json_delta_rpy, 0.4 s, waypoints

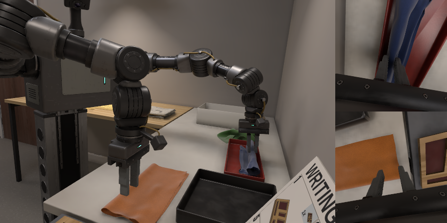R 590 -164 863, 0 0 -100, 31 -95 0, 33. L 694 388 834, 8 3 -100, -92 -38 -9, 14. Base. Camera 966 -488 1161, -62 75 -22, 76 65 5

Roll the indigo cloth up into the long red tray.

{"right": {"position": {"x": -0.1, "y": -0.5, "z": 0.1}, "rotation": {"roll": 0.1, "pitch": -0.1, "yaw": -0.9}}, "left": {"position": {"x": -0.1, "y": -0.5, "z": 0.5}, "rotation": {"roll": -0.2, "pitch": 0.5, "yaw": 0.0}, "grip": 0.05}}
